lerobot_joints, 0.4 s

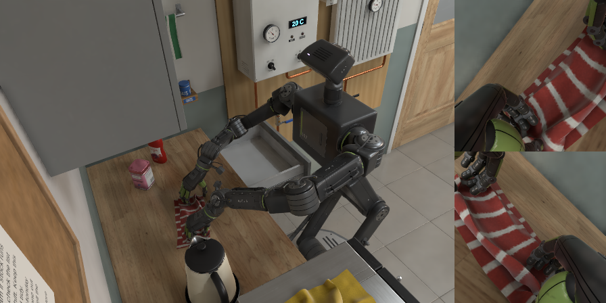R joints 45 33 -45 100 32 -78 37, 558 -160 927, 1 1 -100, 99 14 1, 62, tips 15 9 124, 21 85 125, 4 87 126, -13 85 122, -28 86 109. L joints 93 16 -115 73 70 -39 49, 615 18 926, 1 1 -100, -91 42 -1, 18, tips 15 -31 123, 21 -64 125, 4 -65 125, -12 -60 122, -28 -62 110. Torso joints 465. Base. Camera 798 878 2002, -28 -73 -62, -90 43 -9
{"right_j1.pos": 45.0, "right_j2.pos": 33.0, "right_j3.pos": -45.2, "right_j4.pos": 99.7, "right_j5.pos": 32.2, "right_j6.pos": -77.9, "right_j7.pos": 36.6, "right_grip.pos": 64, "right_thumb_x.pos": 14.7, "right_thumb_y.pos": 9.2, "right_thumb_z.pos": 124.4, "right_index_x.pos": 21.1, "right_index_y.pos": 84.7, "right_index_z.pos": 125.2, "right_middle_x.pos": 3.9, "right_middle_y.pos": 86.9, "right_middle_z.pos": 125.6, "right_ring_x.pos": -13.0, "right_ring_y.pos": 84.8, "right_ring_z.pos": 121.6, "right_little_x.pos": -27.6, "right_little_y.pos": 86.4, "right_little_z.pos": 109.0, "left_j1.pos": 92.8, "left_j2.pos": 15.6, "left_j3.pos": -114.9, "left_j4.pos": 73.4, "left_j5.pos": 69.6, "left_j6.pos": -38.5, "left_j7.pos": 49.3, "left_grip.pos": 19, "left_thumb_x.pos": 15.3, "left_thumb_y.pos": -31.4, "left_thumb_z.pos": 123.5, "left_index_x.pos": 20.8, "left_index_y.pos": -64.2, "left_index_z.pos": 125.1, "left_middle_x.pos": 4.1, "left_middle_y.pos": -64.8, "left_middle_z.pos": 124.9, "left_ring_x.pos": -12.4, "left_ring_y.pos": -60.4, "left_ring_z.pos": 121.7, "left_little_x.pos": -27.9, "left_little_y.pos": -62.3, "left_little_z.pos": 109.6, "t1.pos": 464.7, "forward.pos": 0.0, "left.pos": 0.0, "turn_left.pos": 0.0}

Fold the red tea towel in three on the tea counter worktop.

{"right_j1.pos": 47.2, "right_j2.pos": 32.5, "right_j3.pos": -44.6, "right_j4.pos": 99.8, "right_j5.pos": 34.0, "right_j6.pos": -81.3, "right_j7.pos": 36.5, "right_grip.pos": 55, "right_thumb_x.pos": 14.9, "right_thumb_y.pos": 13.3, "right_thumb_z.pos": 124.3, "right_index_x.pos": 21.1, "right_index_y.pos": 80.3, "right_index_z.pos": 125.2, "right_middle_x.pos": 3.9, "right_middle_y.pos": 81.5, "right_middle_z.pos": 125.2, "right_ring_x.pos": -13.0, "right_ring_y.pos": 80.7, "right_ring_z.pos": 121.6, "right_little_x.pos": -27.6, "right_little_y.pos": 82.4, "right_little_z.pos": 109.0, "left_j1.pos": 92.4, "left_j2.pos": 15.5, "left_j3.pos": -115.1, "left_j4.pos": 73.2, "left_j5.pos": 69.8, "left_j6.pos": -38.5, "left_j7.pos": 49.1, "left_grip.pos": 21, "left_thumb_x.pos": 14.8, "left_thumb_y.pos": -30.1, "left_thumb_z.pos": 123.3, "left_index_x.pos": 21.0, "left_index_y.pos": -65.6, "left_index_z.pos": 124.7, "left_middle_x.pos": 4.1, "left_middle_y.pos": -65.3, "left_middle_z.pos": 125.2, "left_ring_x.pos": -12.4, "left_ring_y.pos": -61.2, "left_ring_z.pos": 121.7, "left_little_x.pos": -27.8, "left_little_y.pos": -63.1, "left_little_z.pos": 109.6, "t1.pos": 464.7, "forward.pos": 0.0, "left.pos": 0.0, "turn_left.pos": 0.0}
